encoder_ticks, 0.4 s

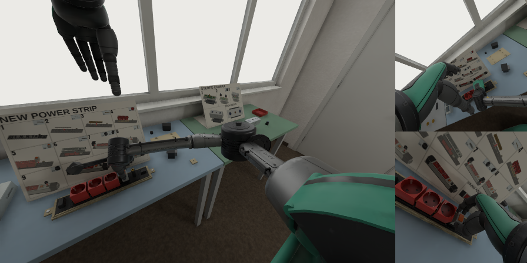R joints 84 29 -90 95 41 -73 74, 575 -35 55, 0 -2 -100, 100 0 0, 25, tips 15 26 124, 24 66 125, 6 66 125, -10 42 56, -22 41 51. L joints 113 3 -60 82 61 -112 66, 492 -73 425, 0 0 -100, -100 0 0, 96, tips 15 12 123, 21 -106 124, 4 -106 125, -13 -107 122, -28 -104 102. Torso joints 220. Base. Camera 144 -52 509, 66 -51 -55, -57 -82 9
3009,2373,1026,3128,2511,1222,2894,25,15,26,124,24,66,125,6,66,125,-10,42,56,-22,41,51,3330,2087,1368,2976,2739,769,2798,96,15,12,123,21,-106,124,4,-106,125,-13,-107,122,-28,-104,102,220,0,0,2048

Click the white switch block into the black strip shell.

2994,2366,1020,3112,2497,1236,2897,10,17,46,118,22,56,123,6,57,122,-10,43,56,-21,40,52,3330,2086,1367,2971,2739,772,2795,96,15,12,123,21,-106,124,4,-106,125,-13,-107,122,-28,-104,102,220,0,0,2048
